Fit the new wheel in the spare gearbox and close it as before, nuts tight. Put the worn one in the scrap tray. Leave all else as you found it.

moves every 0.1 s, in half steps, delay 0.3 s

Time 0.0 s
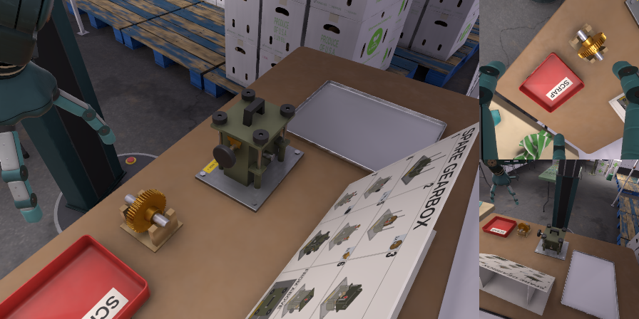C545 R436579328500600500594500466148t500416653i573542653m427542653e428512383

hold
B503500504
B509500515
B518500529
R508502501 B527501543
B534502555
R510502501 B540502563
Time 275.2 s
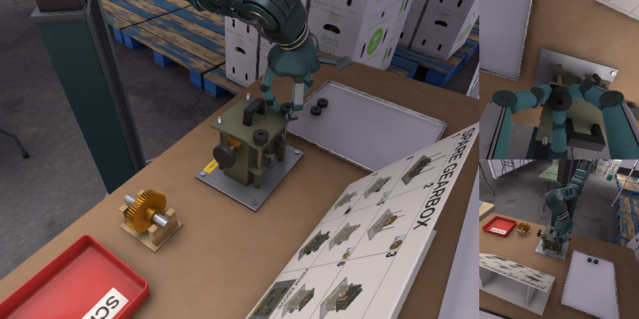C545 R525601391500600500425500434023t500480652i518510652m484509651e472546433

hold
R502494500t500526486i468481477m531483478
R500494500i468481477
Rt500527484i467480475m532482476
Rt500530482i464479471m535480472
hold
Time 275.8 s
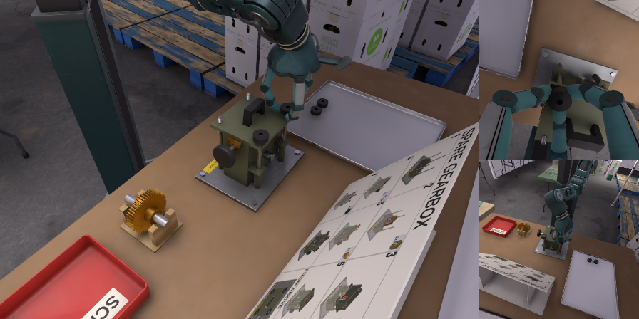C545 R525601391500600500425500434023t500480652i518510652m484509652e472546432

Rt500526486i468481477m531483478
Rt500511495i485491493m514492493
Rt500499500i500500501m500500501
Rt500499500i501500500m499500500
Rt500499499i501501499m499501499
Rt500499500i501501499m499501499
Rt500496499i503502499m497502499
Rt500491500i507504500m491505500
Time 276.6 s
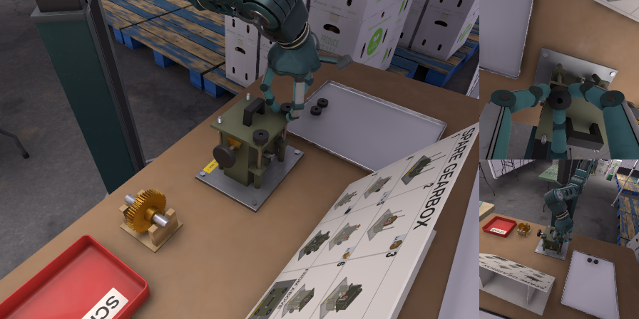C545 R525601391500600500425500434028t500477652i520512653m481511653e472546432

Rt500493500
Ri504502501m495503501
Rm498501500
R500500500500510500500
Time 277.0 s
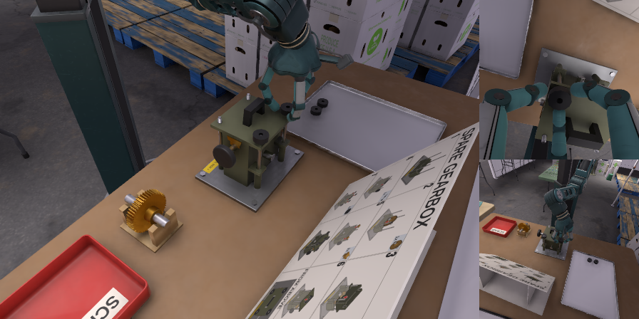C545 R525601391500600500425500434043t500470652i526515652m475515652e472546432

R500500500500526500500
R500500500500556500500t500499500
R500502502500586500500
R500500502500602500500
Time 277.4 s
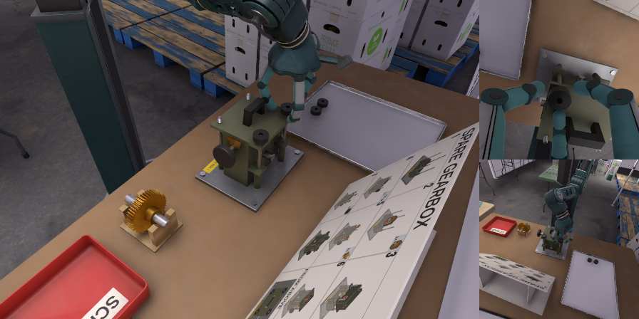C545 R525601391500600500419500441045t500469652i527516653m473516652e471547433

R500498504498604500500
R500500504498604500500
R500500500498602500500
R502500500500568498500
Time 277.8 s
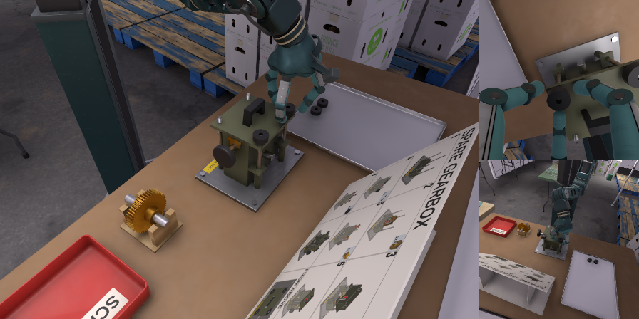C545 R525601391500600501400500509046t500468652i527516653m473516652e466552443

R502500500500526498500
hold
hold
R500500502
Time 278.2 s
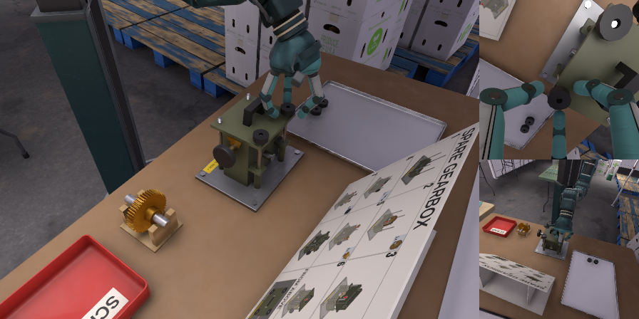C545 R525601391501600500417500556046t500468652i527516653m473516652e465554448

hold
hold
R500502502
R500504502
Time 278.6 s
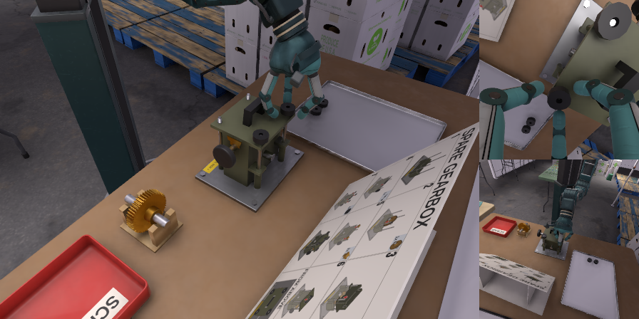C545 R525601392501600500417500556046t500468652i527516653m473516652e465554448

R500502502
hold
hold
Rt500503500i496498499m503498500
Rt500509500i491495499m508496500
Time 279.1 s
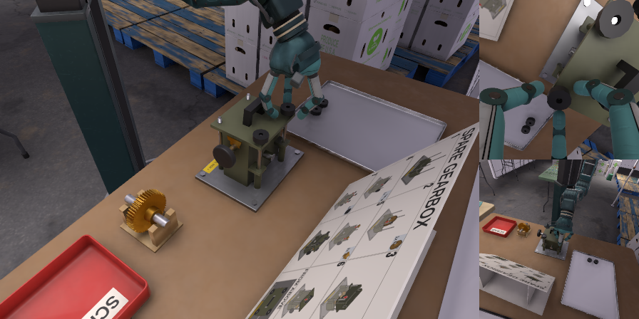C545 R525601392500600500417500556046t500468652i527516653m473516652e465554448

Rt500511500i489494500m510494500
Rt500506500i496498500m505497500
Rt500511495i485491492m515491492
Rt500522488i471483480m527484481
R500500500500490500500t500527483i465480473m532482475
